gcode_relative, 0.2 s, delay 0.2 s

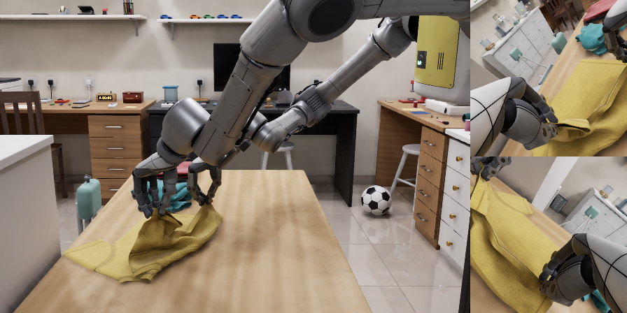R 648 -93 827, 0 0 -100, 100 -1 0, 0, tips 18 47 132, 25 60 135, 6 58 134, -11 55 132. L 731 121 877, 1 -1 -100, -78 62 -1, 0, tips 18 -47 132, 25 -60 135, 7 -60 134, -11 -56 132. Base. Camera 562 1057 1222, 1 -97 -24, -100 -1 0

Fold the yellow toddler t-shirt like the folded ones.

T1 G91 G1 X-6.0 Y0.1 Z2.6
T2 G91 G1 X-18.6 Y6.7 Z5.4 A0.4 B0.2 C5.2 S0.0
